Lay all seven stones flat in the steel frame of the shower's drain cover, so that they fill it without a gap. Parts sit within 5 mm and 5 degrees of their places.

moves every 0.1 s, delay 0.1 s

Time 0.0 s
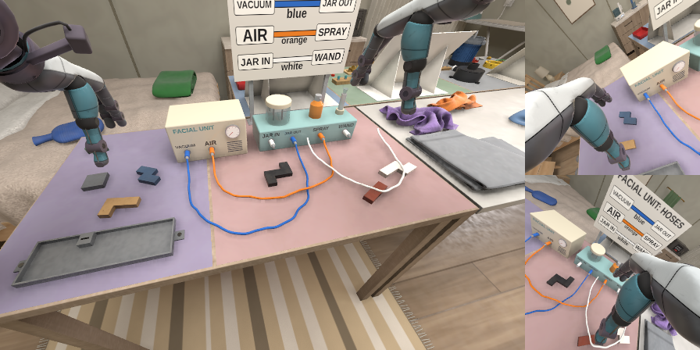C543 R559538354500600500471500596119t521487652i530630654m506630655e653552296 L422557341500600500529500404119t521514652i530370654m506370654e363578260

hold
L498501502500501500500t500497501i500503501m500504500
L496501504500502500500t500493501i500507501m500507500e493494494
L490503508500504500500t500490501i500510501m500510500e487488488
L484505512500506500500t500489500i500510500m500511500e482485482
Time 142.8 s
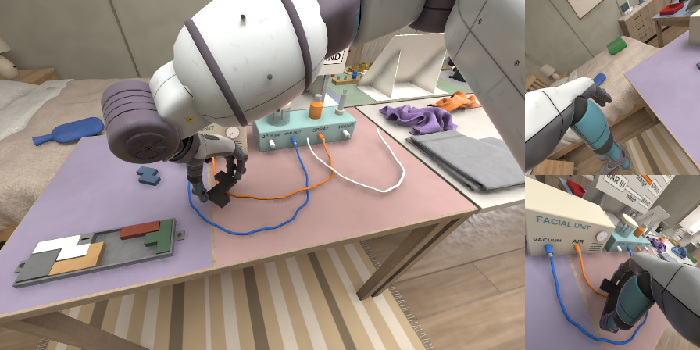C543 R472589338501600501558498581078t521508653i530606655m506607655e558494339 L325562319500600502521502402119t521514652i530372654m506370655e337530180

R470499480500484501500e479496497
R468499480499484501500
R465500480500484500500
R463501480500484501500
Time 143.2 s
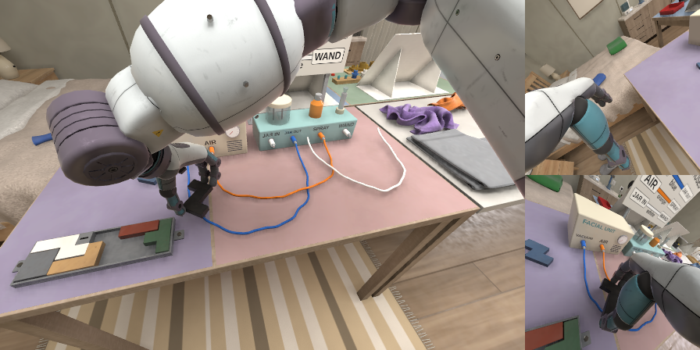C543 R459587329501600501539499592078t522508653i530606655m506606655e549492337 L325561318500600502521502402119t521514652i530372654m506370655e337530180

R462503480500485501500
R463502480499485501500e472500496
R463501480500484500500
R463500480500484501500
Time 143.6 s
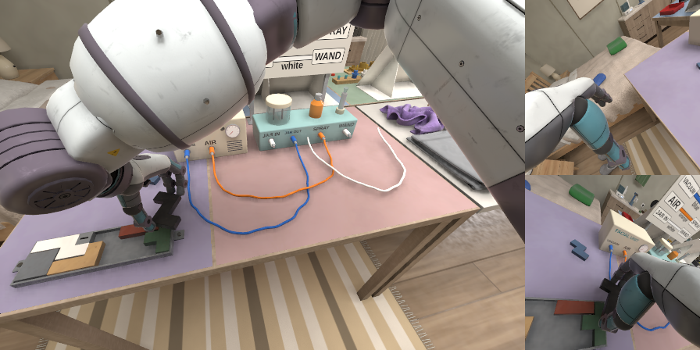C543 R445588322501600501520499598078t522508653i530606655m506606655e536493336 L325561318500600502521502402119t521514652i530372654m506370655e337529180

R463502479500484501500
R462502479499484501500
R463502480499484501500
R466504481500486501500e477503493
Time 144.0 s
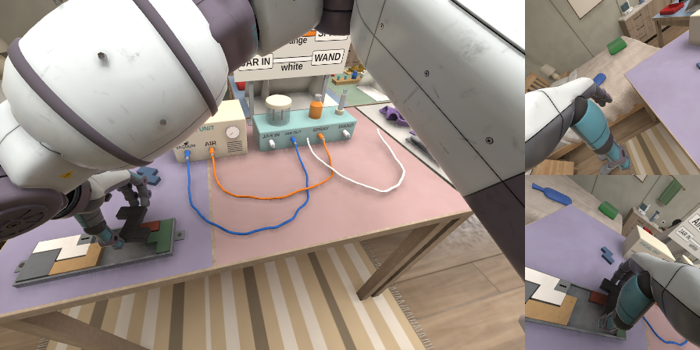C542 R430590313501600501496499600078t522508653i530606655m506606655e524495334 L325562318500600502521502402119t521514652i530372654m506370655e337530180

R475510486500490501500 Le500500500
R485516491500495501500
R494515496500498501500
R499511498
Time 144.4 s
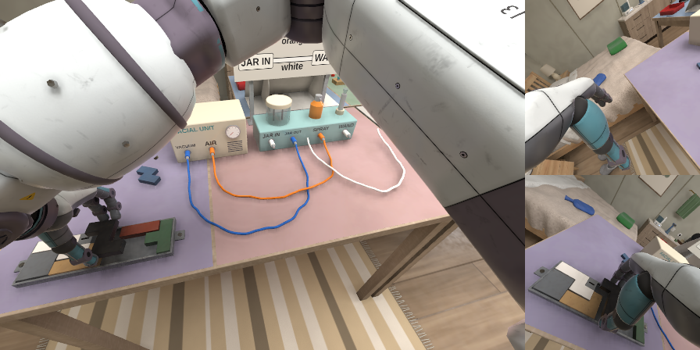C542 R417593306501600501479499598078t522508653i530606655m506606655e516496332 L325561318500600502521502402119t521514652i530372654m506370655e337530180

R500504500
hold
hold
hold
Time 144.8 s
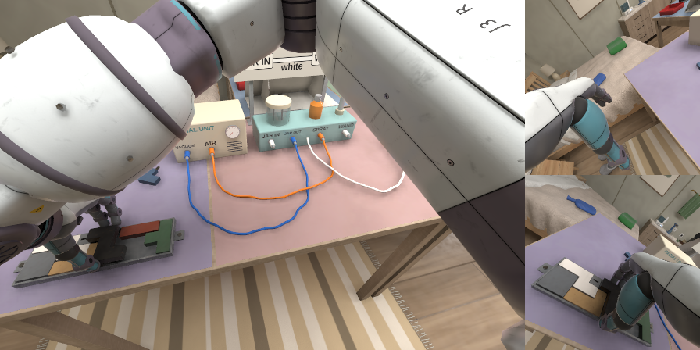C543 R416597305500600501478499597078t522508653i530606655m506606655e514499332 L325562318500600502521502402119t521514652i530372654m506370655e337530180

hold
hold
hold
hold
hold
hold
hold
hold
hold
hold
hold
hold
hold
hold
hold
hold
hold
hold
hold
hold
hold
hold
Rt500518499
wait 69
R500500500
hold
R501501500
hold
R500501500
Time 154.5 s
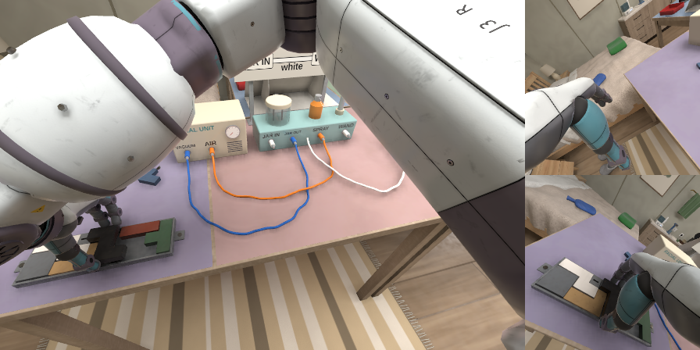C543 R416597305500600501478499597078t522508653i530606655m506606655e514499332 L325562318500600502521502402119t521514652i530372654m506370655e337530180

hold
hold
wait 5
Rt502518499
hold
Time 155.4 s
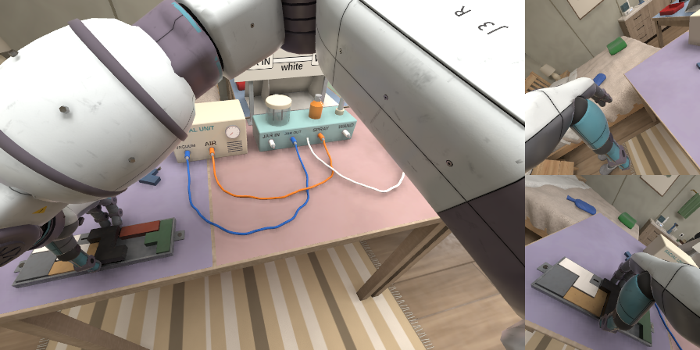C543 R416597305500600501478499597078t522508653i530606655m506606655e514499332 L325562318500600502521502402119t521514652i530372654m506370655e337530180

hold
hold
hold
hold
hold
hold
Rt500518499
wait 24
Rt499518499
hold
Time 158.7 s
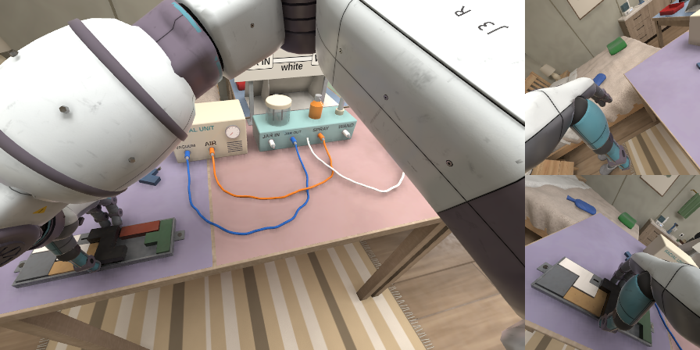C543 R416597305500600501478499597078t522508653i530606655m506606655e514499332 L325562318500600502521502402119t521514652i530372654m506370655e337530180

hold
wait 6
Rt501518500
hold
hold
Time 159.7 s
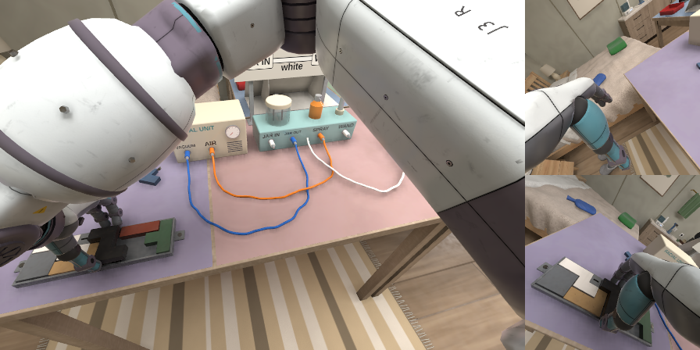C543 R416597305500600501478499597078t521508653i530606655m506607655e514499332 L325562318500600502521502402119t521514652i530372654m506370655e337530180

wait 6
Rt502519499
hold
hold
hold
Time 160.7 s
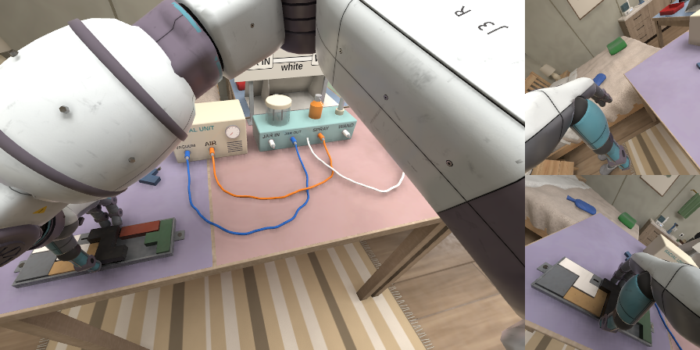C543 R416597305500600501478499597078t521508653i530606655m506607655e514499332 L325562318500600502521502402119t521514652i530372654m506370655e337530180

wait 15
R500500501
hold
R499500501
hold
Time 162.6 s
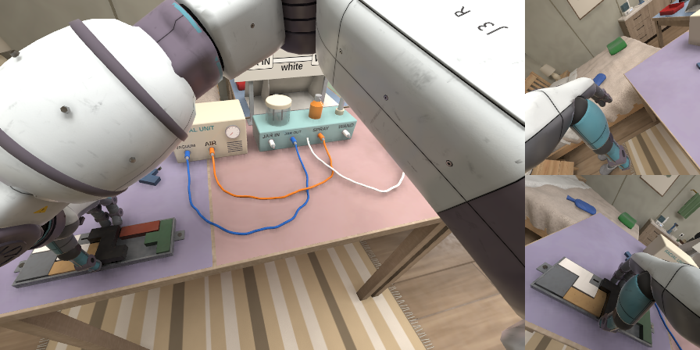C543 R416598306500600501478499597078t522508653i530606655m506607655e514499332 L325562318500600502521502402119t521514652i530372654m506370655e337530180

R500500501
hold
R500500500
hold
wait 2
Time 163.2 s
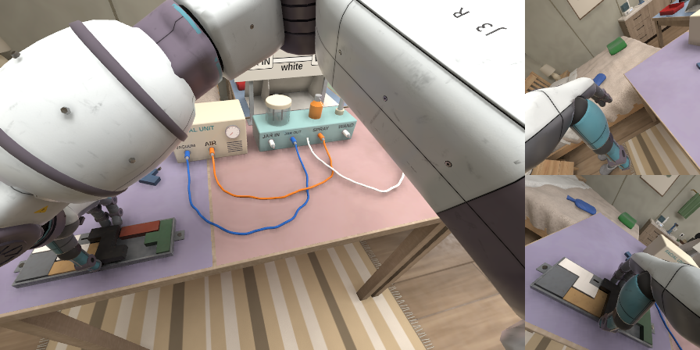C543 R416598306500600501478499597078t522508653i530606655m506607655e514499332 L325562318500600502521502402119t521514652i530372654m506370655e337530180

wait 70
R501500500
hold
R501501500
R500501500
R500502500
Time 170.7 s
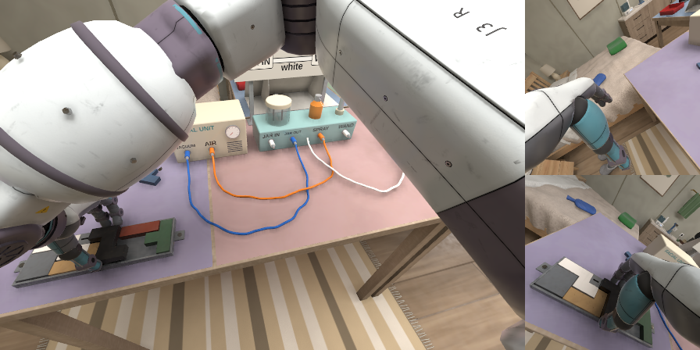C543 R416598306500600501478499597078t522508653i530606655m506607655e514499332 L325562318500600502521502402119t521514652i530372654m506370655e337530180

R500502500
hold
R500501500
hold
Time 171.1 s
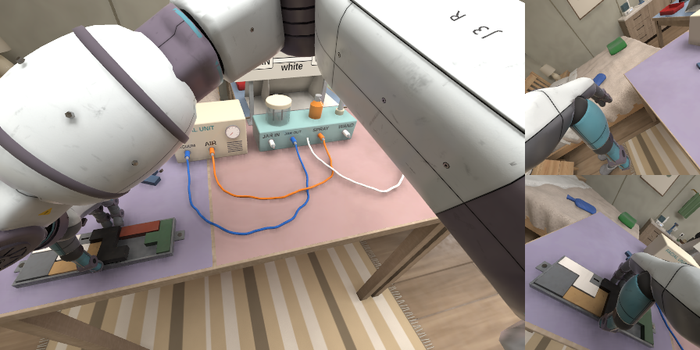C543 R416599306500600501478499597078t522508653i530606655m506607655e514500332 L325562318500600502521502402119t521514652i530372654m506370655e337530180

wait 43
Rt500518499
hold
hold
hold
hold
hold
hold
hold
hold
hold
hold
hold
hold
hold
hold
hold
hold
hold
hold
hold
hold
hold
hold
hold
hold
hold
hold
hold
Rt502518499
hold
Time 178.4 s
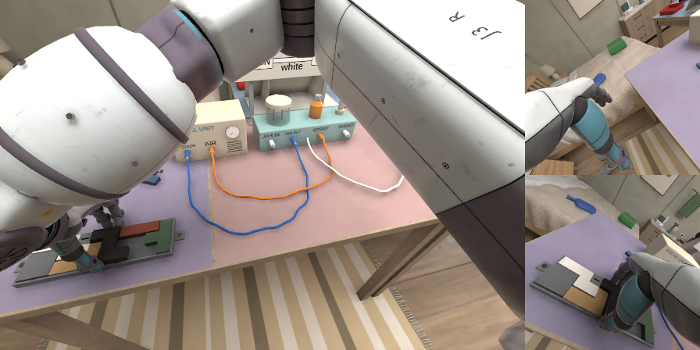C543 R416599306500600501478499597078t521508653i530606655m506607655e514500332 L325562318500600502521502402119t521514652i530372654m506370655e337530180

hold
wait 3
R500500499
hold
R499500499
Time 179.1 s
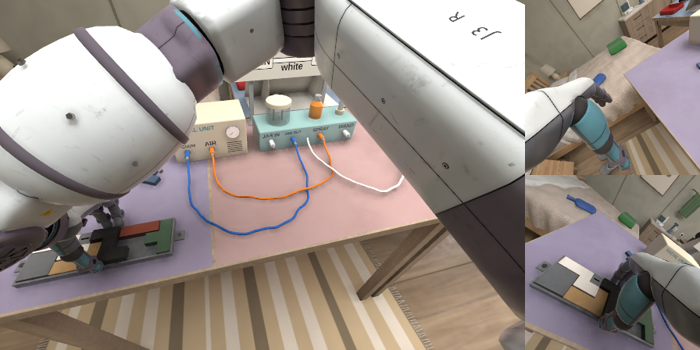C543 R416599306500600501478499597078t522508653i530606655m506606655e514500332 L325562318500600502521502402119t521514652i530372654m506370655e337530180

hold
hold
Rt500518499
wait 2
R500500499t500510500i500493500m500497500
Rt500501500i500499500m500499500
Rt500499500i500501500m500501500
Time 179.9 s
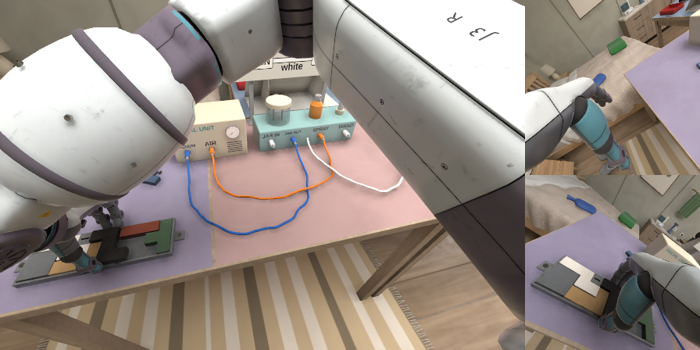C543 R416599305500600501478499597079t522508653i530606655m506607655e514500332 L325562318500600502521502402119t521514652i530372654m506370655e337530180

hold
Rt501499500i500501500m500501500
Rt500498500i500502500m500502500
Rt500495500i500506500m500506500
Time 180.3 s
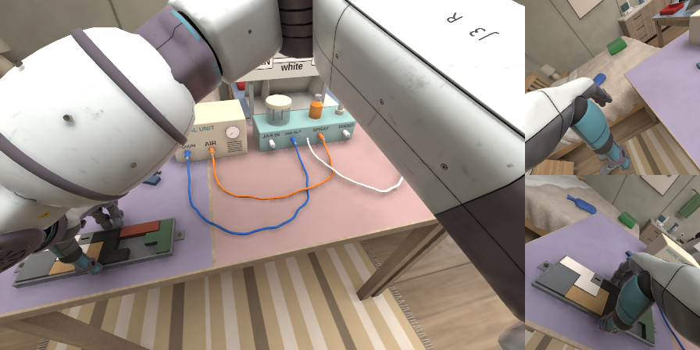C543 R416599305500600501478499597081t522507653i530607655m506608655e513500332 L325562318500600502521502402119t521514652i530372654m506370655e337530180

Ri500507500m500506500
Ri500505500
hold
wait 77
R500498500
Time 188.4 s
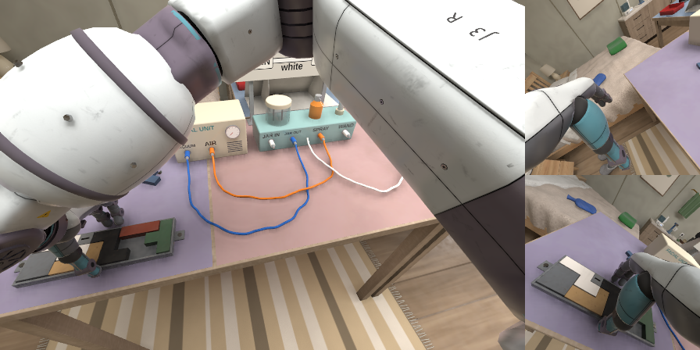C543 R416599305500600501478499597092t522502653i530615655m506614655e513500332 L325562318500600502521502402119t521514652i530372654m506370655e337530180

R500496500
R500493500
R501491500
R501492501
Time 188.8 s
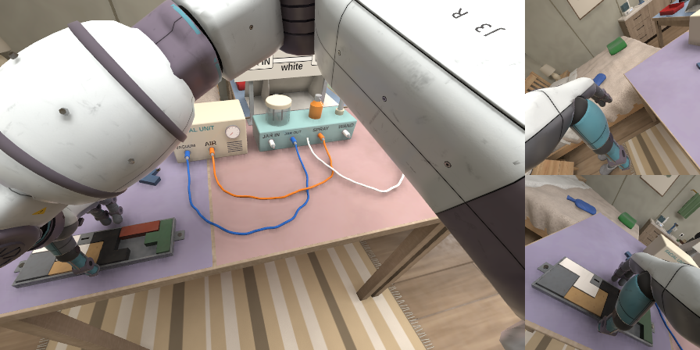C543 R416597305500600501478499597092t522502653i530615655m506614655e514499332 L325562318500600502521502402119t521514652i530372654m506370655e337530180

R500494501
hold
hold
hold
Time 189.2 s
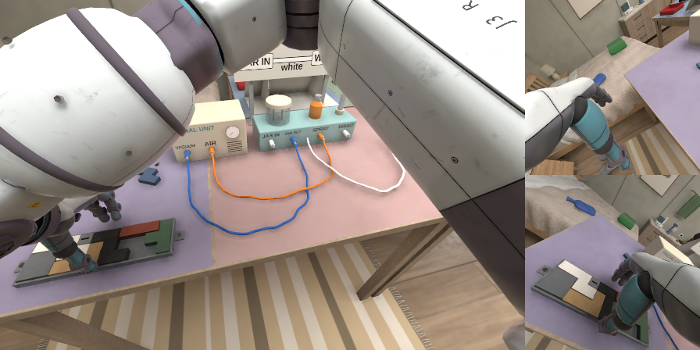C543 R416595306500600501478499598092t522502653i530615655m506614655e515498332 L325562318500600502521502402119t521514652i530372654m506370655e337530180

R500497499t500503500i500497500m500498500
R500492500t500507500i500494500m500494500
R500485503t500510500i500491500m500491500
R500482508500502500500t499505500i500495500m500495500
R499487521500506500500t499504500i500495500m500495500
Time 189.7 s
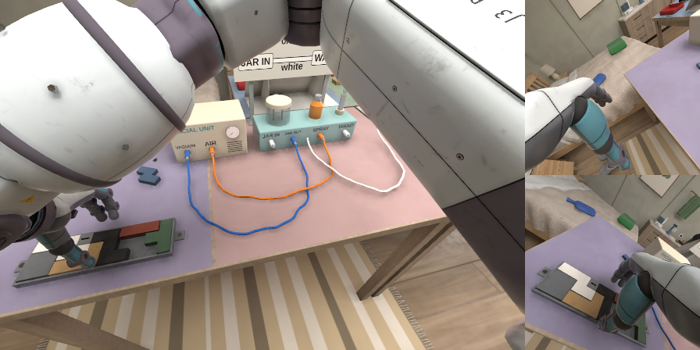C543 R416593306500600501478499597084t522506653i530610655m506610655e516496332 L325562318500600502521502402119t521514652i530372654m506370655e337530180

R498495534500508500500i500499500m500499500
R497500541500509500500t500507500i500495500m500497499
R496500542501510500500t500501500i500498500m500498500
R496500541501510500500t500503500i500497500m500498500
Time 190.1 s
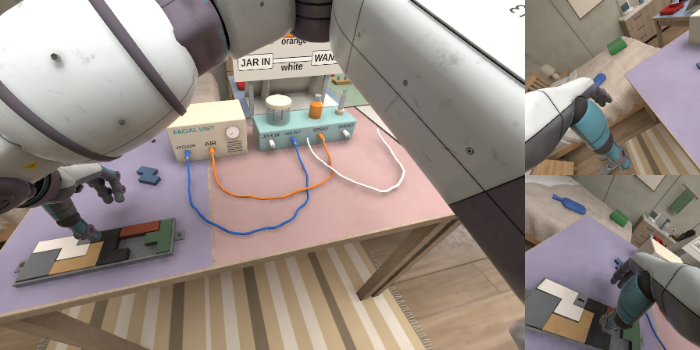C542 R415589318500600501488499599072t521513653i530604655m506605655e519496333 L325562318500600502521502402119t521514652i530372654m506370655e337530180

R497501539501510500500t500498500i500501500
R498501539501510500500t500499500e500503501
R497501539501509500500i500501500
R497500540501509500500m500501500
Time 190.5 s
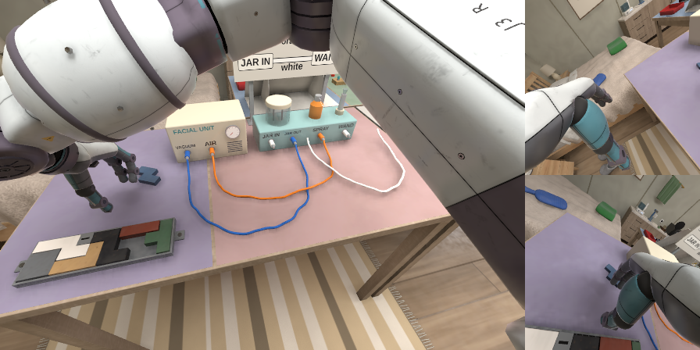C542 R414589333500600501501499600069t521514653i530603655m506603655e519499334 L325562318500600502521502402119t521514652i530372654m506370655e337530180

R498500541501510500500
R499499542501510501500
R499501539501509501500
R500507530501507500500
